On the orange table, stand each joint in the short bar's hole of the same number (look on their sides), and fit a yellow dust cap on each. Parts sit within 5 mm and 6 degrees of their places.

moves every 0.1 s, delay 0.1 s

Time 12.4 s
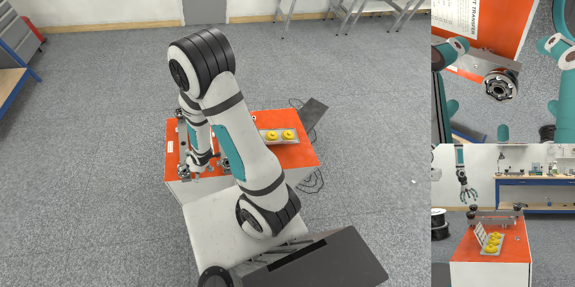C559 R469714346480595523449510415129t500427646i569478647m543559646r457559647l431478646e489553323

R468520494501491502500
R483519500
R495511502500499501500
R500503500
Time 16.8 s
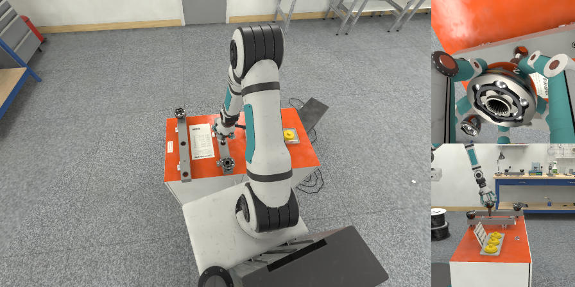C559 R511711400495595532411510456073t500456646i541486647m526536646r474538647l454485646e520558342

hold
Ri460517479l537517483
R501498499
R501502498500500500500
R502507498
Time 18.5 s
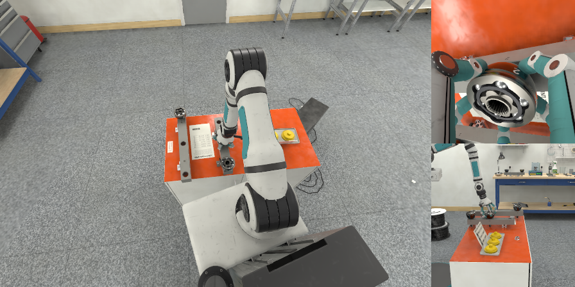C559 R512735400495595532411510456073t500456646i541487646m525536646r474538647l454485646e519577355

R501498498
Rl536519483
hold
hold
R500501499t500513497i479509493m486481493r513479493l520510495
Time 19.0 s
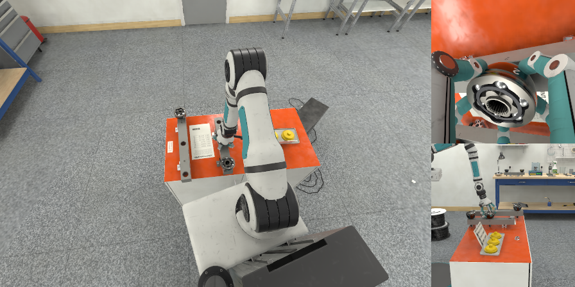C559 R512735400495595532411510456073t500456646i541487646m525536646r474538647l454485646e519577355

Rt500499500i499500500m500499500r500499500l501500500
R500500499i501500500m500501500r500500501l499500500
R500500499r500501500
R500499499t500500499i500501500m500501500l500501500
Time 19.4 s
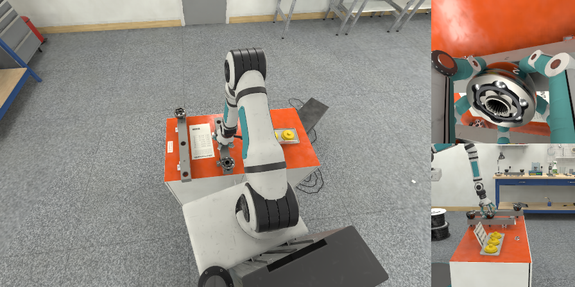C559 R511735400495595532411510456077t500454646i543485647m526538647r473540647l452484646e518578355

R500496499
R500487499t500496500i504499500m503504500r497503500l496499500
R500475499t500491501i510497500m507508500r494507500l492498500
R499461500t500487501i514496499m509511499r493508499l489497500
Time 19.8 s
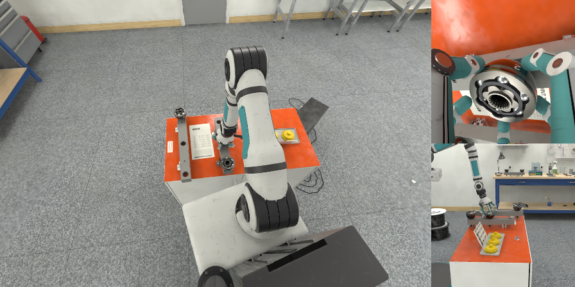C559 R511730400495595532411510456086t500449646i548484647m530542647r470542647l448483647e519573353

R495454502500499500500t500488500i514496499m508510499r493508499l489496500
R482458511500496500500t500489500i511497500m506508500r494508500l490496500
R468469521500494500500t500490500i509497500m506507500r493509500l490496500
R458482528500493500500t500490500i508497500m506508500r493509500l490497500
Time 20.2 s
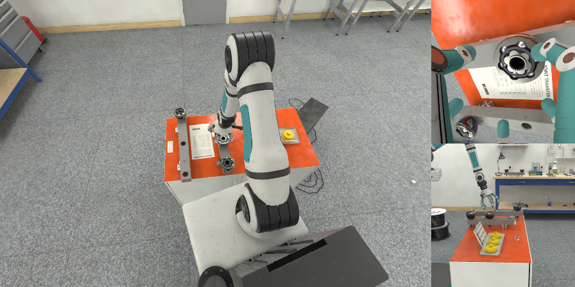C559 R504714405493595532413510452115t500434646i563480647m538553647r462553647l435479647e516561345

R455492529501493500500i506498500
R453498529501493501500l497499500
R453499530502493501500l501500500
R454500530502493501500
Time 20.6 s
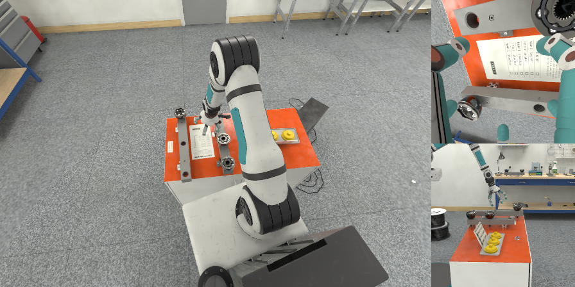C559 R484712418490594532419511443129t500427646i569478647m543559646r457559647l429477647e507567346

R456500529501494501500
R455499530501494501500
R454497530502494501500
R454498530502495501500
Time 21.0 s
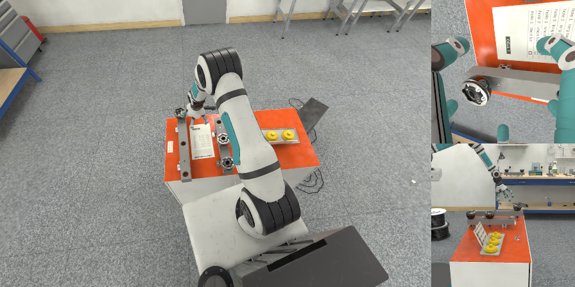C559 R464712432486594532424511436129t500427646i569478647m543559646r457559647l430477647e499577349

R456502531501496501500
R460510531501496501500
R465517529502497501500
R478520522502498501500
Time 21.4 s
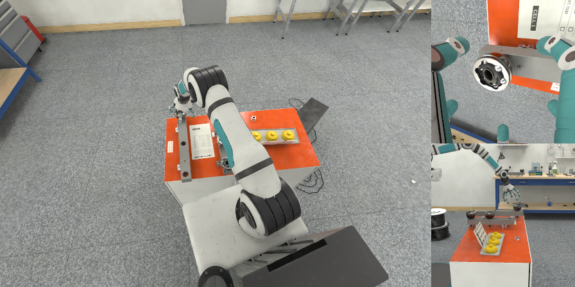C559 R446716445484593533428511432129t500427646i569478647m543559646r457559647l430477647e492595353

R489518513501499501500
R497509506
R501502501
hold
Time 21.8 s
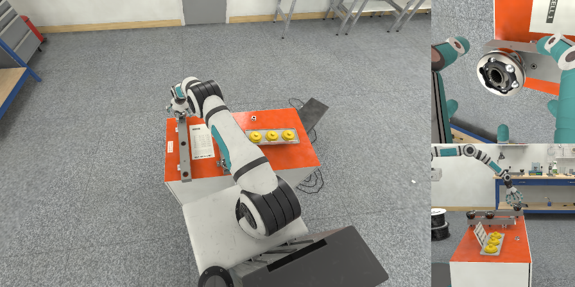C559 R443721449483593533428511431129t500427646i569478647m543559646r457559647l430477647e491604354

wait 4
R501498499
hold
hold
hold
R499510503t500504500i497501500m497497500r502497500l503501500
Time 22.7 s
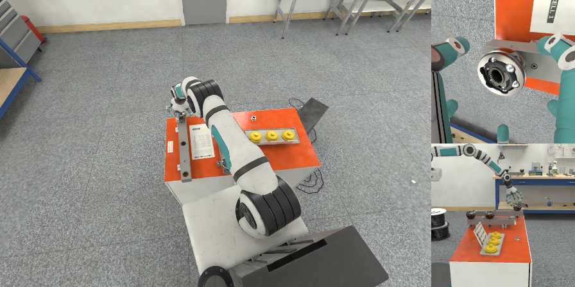C559 R443721449483593533428511431129t500427646i569478647m543559646r457559647l430477647e491604354

R497521507t500508500i494502500m495494500r504495500l506502500
R496528508t500511500i491503500m494491500r506492500l509503500
R497524509t500509500i490503500m494491500r506491500l510503500
R498519507t500506500i489503500m494491500r507491500l510504500
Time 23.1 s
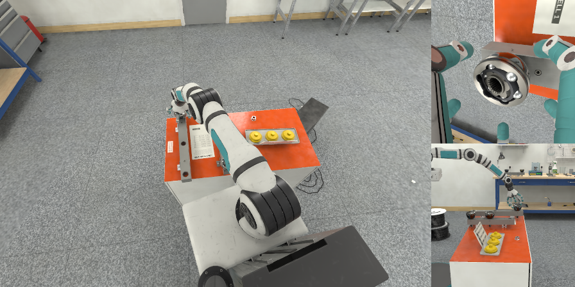C559 R441731452483593533428511431112t500437646i562480647m537552646r462552647l437479647e491619355

R500512505t500504500i489503500m493491500r507491500l511504500
R501506502t500504500i489504500m493490500r507491500l511504500
Rt500506500i489504500m493490500r507491500l511503500
Rt500508500i489504500m493490500r507491500l511503500
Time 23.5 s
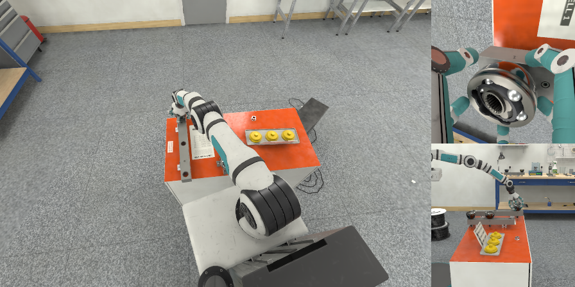C559 R441736454483593533428511431090t500443646i549484647m529541646r470542647l450484647e491627354

Rt500509500i489503500m494492500r507490500l500500499
Rt500510501i499500500m500501500r499500500l499500500
Rt500511500r499501499
Rt500504499i491504498m495493498r506492498l508503499
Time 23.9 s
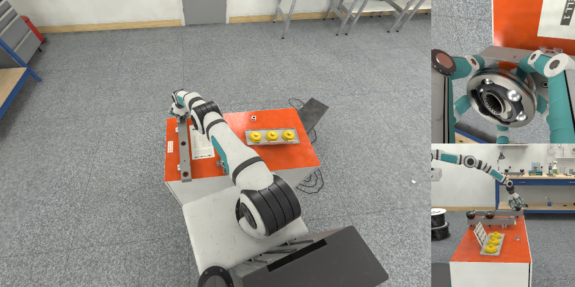C559 R441736454483593533428511431077t500453647i543485647m527538647r472538647l450484647e491627354

R501497499t500513495i474509491m484477491r517476491l524508493
R501487498t500523491i462512482m476466482r525465482l537512486
R501473499t500528489i459514478m474464479r527463478l540514482
R500452500i459515478r526464478
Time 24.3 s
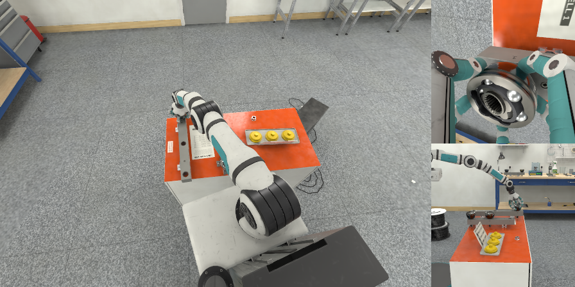C559 R441735453483593532428511431073t500455646i541485647m526535646r474536647l454484646e492622354

R502438499m474466480r525465479
R508435496l539513483
R518444495500502500500
R533461494500504500500
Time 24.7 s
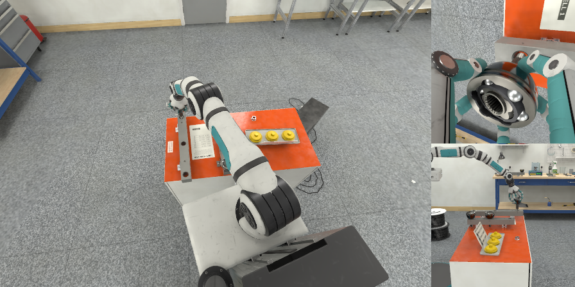C559 R443713453483593534428512432072t500456646i541485647m527535647r475536647l454485646e493598353

R548477492500506500500
R557487491500507500500
R559491490500508500500
R558494489499508500500
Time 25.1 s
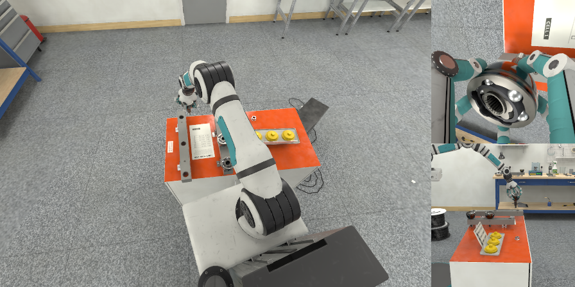C559 R463705449486593535422512438072t500456646i541485647m527535647r475537647l454485646e502582352

R557495488499508500500
R556495489500508500500
R555496489500508500500
R554498490500508500500
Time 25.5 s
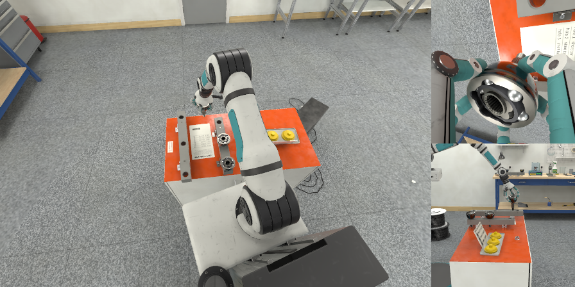C559 R487706445490593536415511448072t500456646i541485647m527535647r475537647l454485646e513575352

R551502491500508499500
R538507494500506499500
R521510496500503500500m474466479r524464479
R508506497
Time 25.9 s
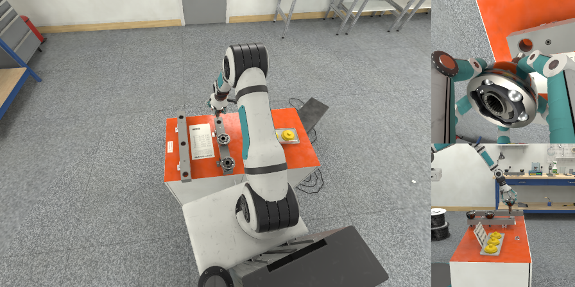C559 R505709442494593537410511457072t500456646i541485647m527535647r475537647l454485646e519574353

hold
hold
hold
hold
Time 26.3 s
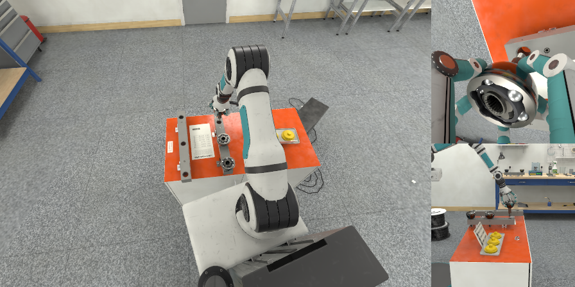C559 R506711442494593537410511457072t500456646i541485647m527535646r475537647l454485646e519575353

hold
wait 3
R499499500499500500500r523463479l539512483
R498505501498500499500
R498511501
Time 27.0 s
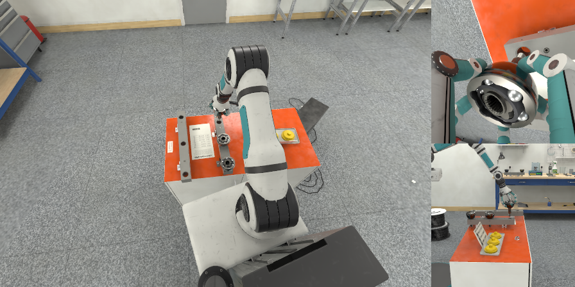C559 R506713442494593536410511457072t500456646i541485647m527535646r474536647l454485646e519577354

R499513499
R500514498
R501514499
R501513499
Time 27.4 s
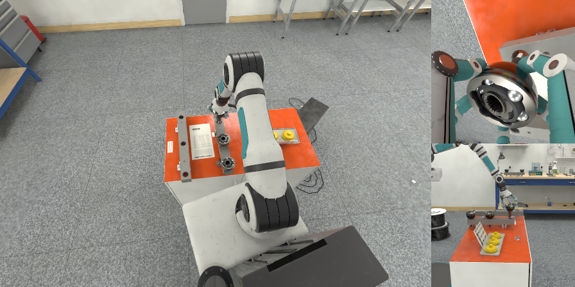C559 R505721442495594535410511457072t500456646i541485647m526536646r474536647l454484646e518584357

R501513498
R501515499
R501519499
R501517499
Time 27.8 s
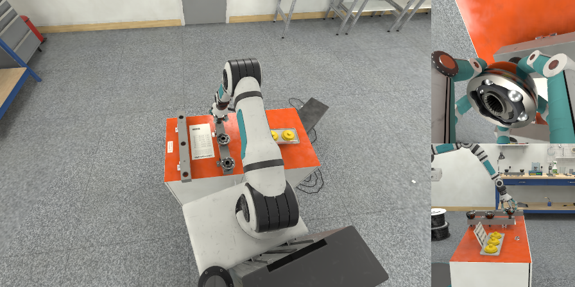C559 R506730443495594535410511457072t500456646i541485647m526536646r474536647l454484646e518591359

R501511498
R501504497
R501499497
hold
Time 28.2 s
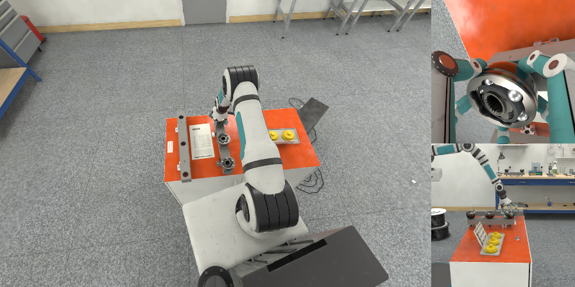C559 R506736442495594535410511457072t500456646i541485647m526536646r474536647l454484646e518595360

Ri460516479l538514483
hold
hold
R500500499t500514496i478509492m486481492r513480492l521507494
Rt500499500i499500500m500499500r500499500l501500500
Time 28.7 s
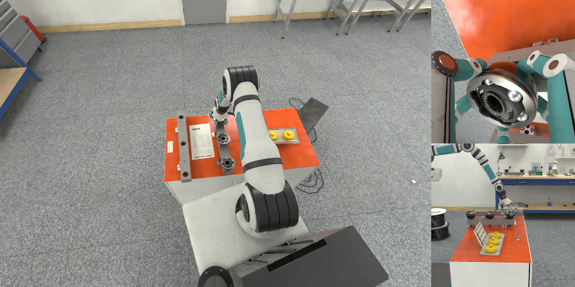C559 R506736443495593535410511457073t500455646i541485647m526536646r474536647l454484646e518595361

Ri501500500m500501500r500500501l500499500
R501499499r500501500l500500499
Rt500501500m500501500l500501500
R501496498t500499500i500500499r500500499l499500500
R501486498t500496500i504499500m502503500r497503500l496499500
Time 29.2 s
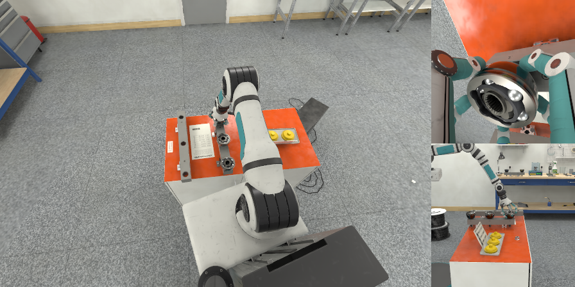C559 R506736443495594535410511457078t500453646i544485647m528538647r473538647l452483646e518595361

R501474498t500491500i510497500m506508500r493508500l492498500
R503460498500501500500t500488500i513497499m507511499r492510499l490497500
R508453496m506509499r494508499l492498500
R522457492499504500500i505499500m503504500r497504500l497499500
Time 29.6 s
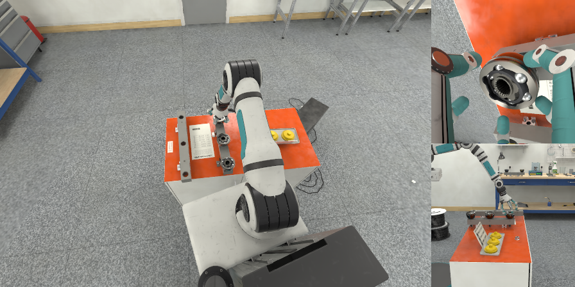C559 R506723443495593536410511458099t500442646i555482647m534547647r466546647l443481647e519582357

R537468488498506500500t500499500r499501500l500501500
R548483486497508500500i499500500m500499500l501501500
R552493485497509500500
R554498484497510500500l501500500
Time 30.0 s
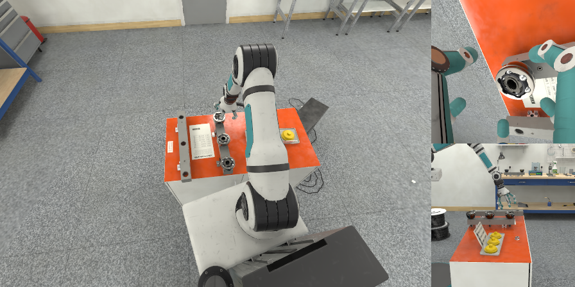C559 R522712438498594533406510466104t500440646i557481647m536549646r465549646l442481647e528572353

R555499483497510500500
R556499483498510500500
R556499483498510500500
R556499484497510500500
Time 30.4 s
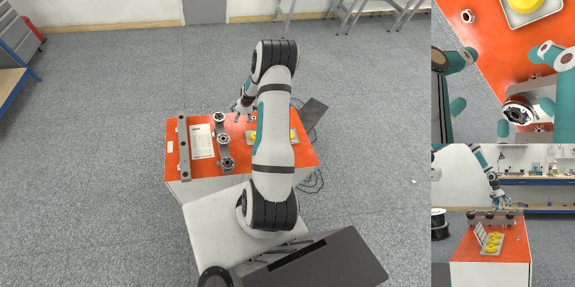C559 R546712430502595530402509480104t500440646i557481646m536548646r465549646l442481647e540570351

R555499485497510500500
R555499484498511500500
R554499484498511500500
R554502484497511500500
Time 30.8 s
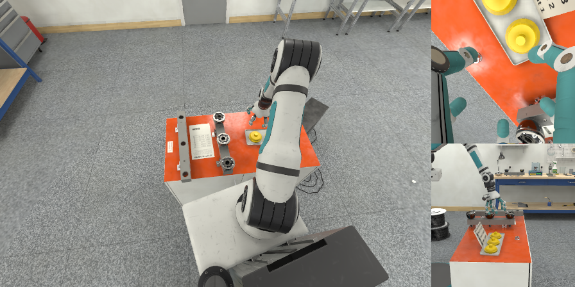C559 R570712423506596526400507495104t500440646i557481646m536548646r465549646l442481647e551569349

R553508485497510500500
R548521489498509500500
R539533494499507500500
R526543501499504500500
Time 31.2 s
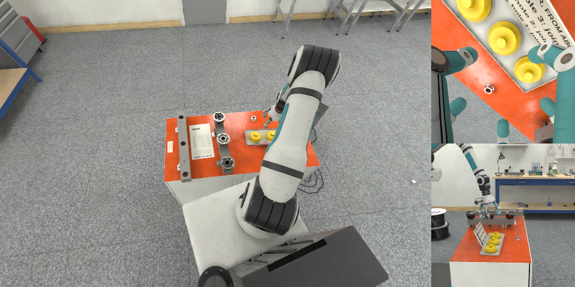C559 R591718418508597521401506509104t500440646i557481646m536548646r465549646l442481647e562578350

R515546505500502499500
R506538505
R501526503
R499512501
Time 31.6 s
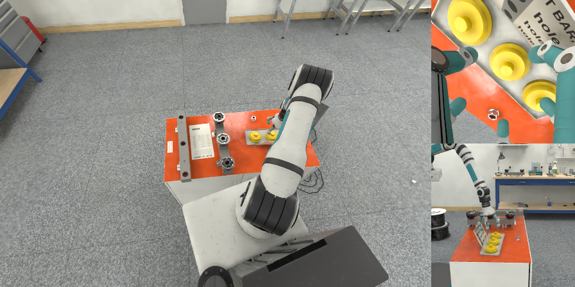C559 R597736420509598520401507512104t500440646i557481646m536548646r465549646l442481647e566593353

R499503500
hold
hold
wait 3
R499498498
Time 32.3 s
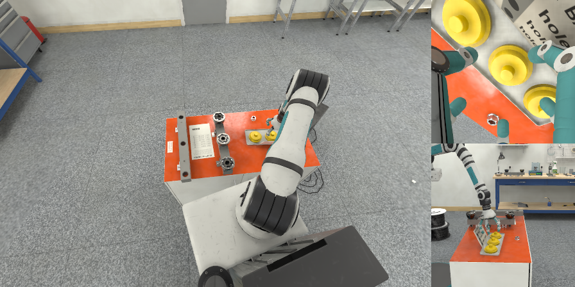C559 R597738421509597521401507512104t500440646i557481646m536548646r465549646l442481647e566594354

hold
R499499499
hold
hold
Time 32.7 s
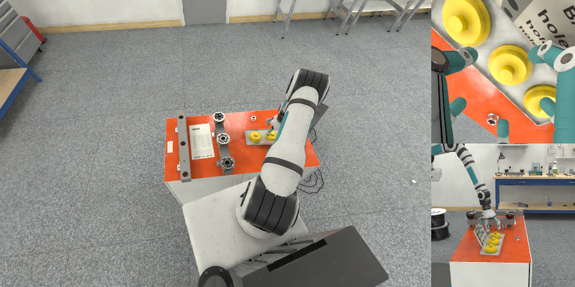C559 R597738420509597521401507512104t500440646i557481646m536548646r465549646l442481647e566594354

R498504500t500504500i497501500m498497500r502497500l503501500
R496509501t500507500i493503500m495494500r504494500l507502500
R496512501t500510500i490503500m494492500r506492500l509503500
R497512500t500511500i489504500m493491500r507491500l511504500
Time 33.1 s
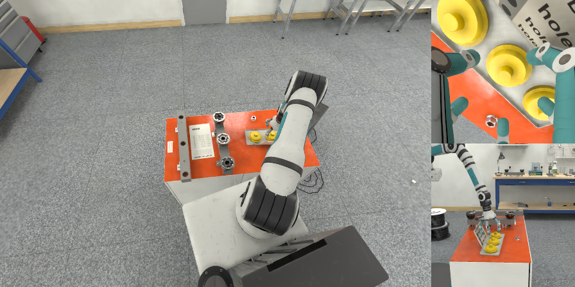C559 R596742421509597521401507512091t500447646i551483646m532543646r468544646l448483647e566597355

R498513500t500511500i489504500m493491500r507491500l511504500
R499513502t500511500i489504500m493491500r507491500l511504500
R500514502t500511500i489504500m493491500r507490500l511504500
R501513503500499500500t500511500i489503500m493491500r507490500l511503500
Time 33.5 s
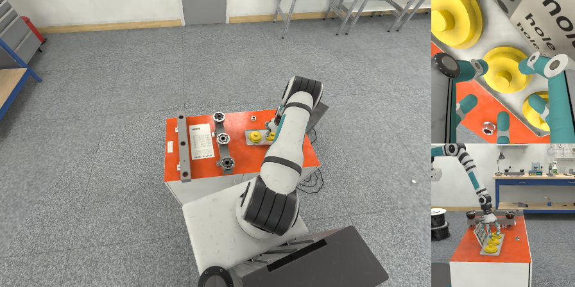C559 R595748422509597520401507512063t500461646i538488647m524533646r476533647l461488647e566604356

R500510502t500511500i489503500m493490500r507490500l511503500
R500506500t500511500i489503500m493490500r507491500l511503500
R500504500t500510500i489504500m493490500r507491500l511504500
R500505500t500510500i489504500m493491500r507490500l511504500
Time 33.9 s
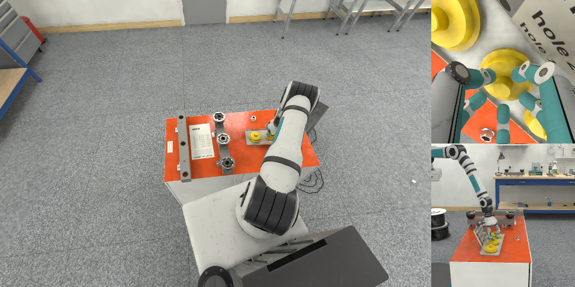C559 R596752423509597520401507511035t500475647i525492647m515521647r485522647l474491647e566608357

R499504500t500510500i489504500m493491500r507490500l512504500
R499502500t500504498i494502497m497495497r503495497l506502497
R499502499t500511493i484505490m490486490r510486489l517506489
Rt500521486i473509479m483477479r517476478l528509478
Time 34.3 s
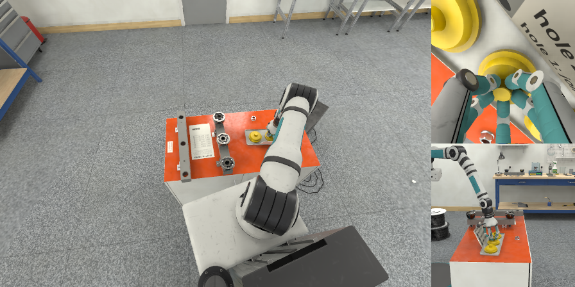C559 R596754423509597520401507511019t500482645i516495645m510514645r490515646l482494646e566609357

R500500499t500519489i475508483m485479483r516478482l526509482
R500498499t500517490i478507485m486481485r514480484l524508484
R500488498
R501475498
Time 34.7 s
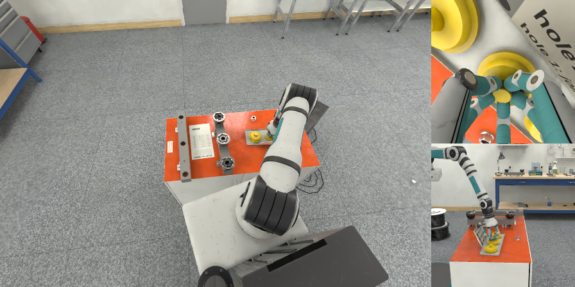C559 R596752423509598520401507511017t500483645i515495645m509513645r490514645l483494645e566608356

R501459500
R499449500
R497443500t500518489i476508484m486480484r515478483l525508483
R494443499t500520487i473509480m484477480r516476479l528509479
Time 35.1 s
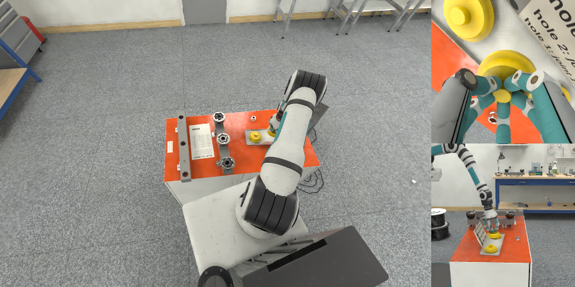C559 R596732423509597521401507511017t500483645i515495645m509513645r490514645l483494645e564591354

R484446501499498500500t500523485i470510477m482474477r518473476l531510476
R473451504499495501500t500524483i469510475m481473475r519472474l533511474
R461465508499493501500t500524484
R452480511499491500500
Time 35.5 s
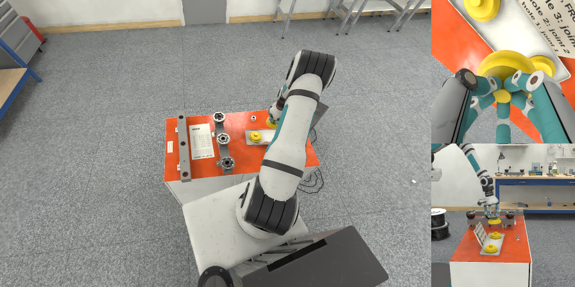C559 R585713426507598521400507505017t500484645i515495644m509513644r490514645l483494645e557575350

R446492512499490500500t500521486i472509479m483476479r517474478l530510478
R444497512499490501500t500516490i479507486m487481486r513479485l523508485
R444499510499490501500
R445499509499489501500
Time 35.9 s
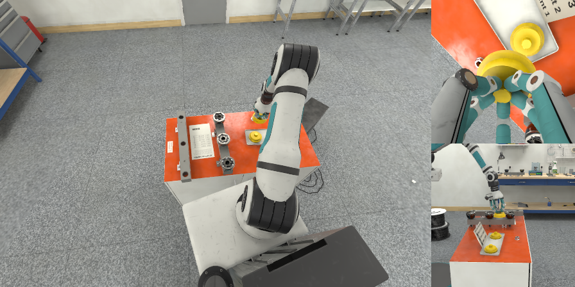C559 R562711431504598520401506490017t500483645i515495645m509514645r490514645l483494645e545573352

R445499509499489501500m486481485
R445499509499490500500
R445498509500490500500
R445498510500490501500
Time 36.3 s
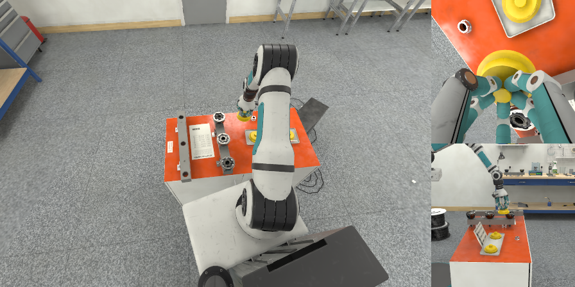C559 R538711436501598519404506474017t500483645i515495645m509514645r490514645l483494645e534575354

R445498510499490501500
R445499510499490500500
R447503509499491500500
R453508509499492501500
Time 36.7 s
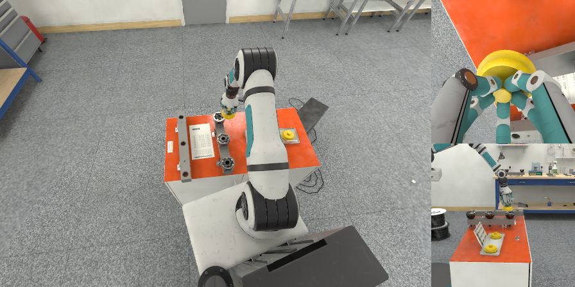C559 R514711441499598517408506461017t500483645i515495645m509514645r490514645l483494645e522579356

R468515506500494501500t500518489i477507484m485479483r514477482l525509482
R485517503
R496511500t500520487i473507481m483477480r516475479l528510479
Rt500516490i478506485m486481485r513479484l523508484
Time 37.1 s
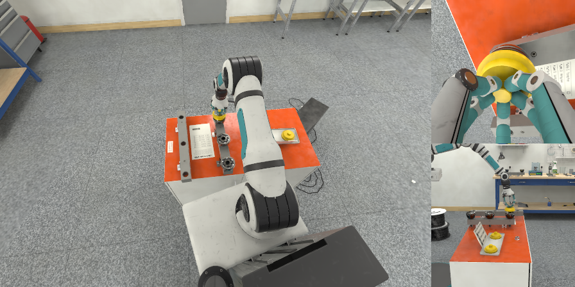C559 R505717443497599517410505456017t500484645i515495645m509513645r490514645l483494645e518586358

Ri478506486
R501499499
Rt500517490
hold
R501500499
R502500499
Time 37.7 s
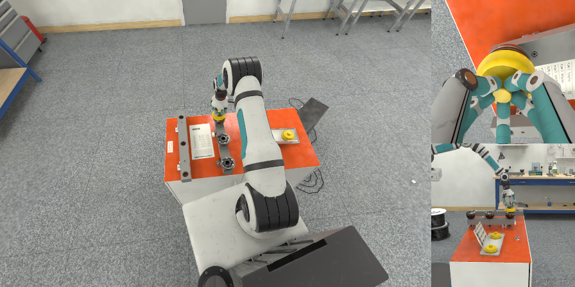C559 R505717443497598517410505456017t500483645i515495645m509514645r490514645l483494645e518586358

hold
hold
hold
R501503500
R501507500
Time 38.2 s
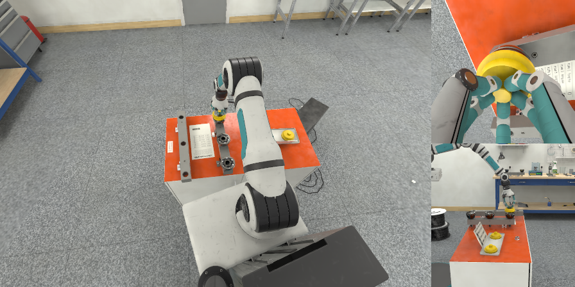C559 R506718443497598517410505456017t500483645i515495645m509513645r490514645l483494645e518587359

R502510499
R501510499r512478484l523509484
R501510499
R501509499
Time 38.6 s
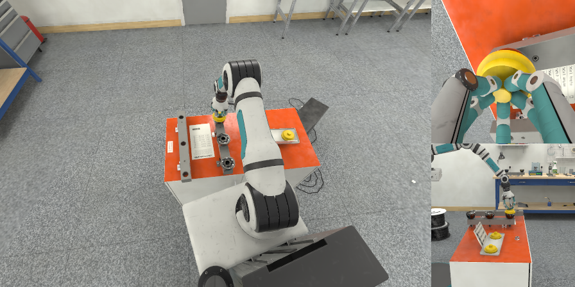C559 R506723443497598517410505456017t500483645i515495645m509513645r490514645l483494645e518590360

R501507499
R501508498t500518489i477506484m485480484r513477483l525509483
Rt500521486i474507480m484477480r515474479l528510479
Rt500523484i471508477m482474477r517472476l531511476
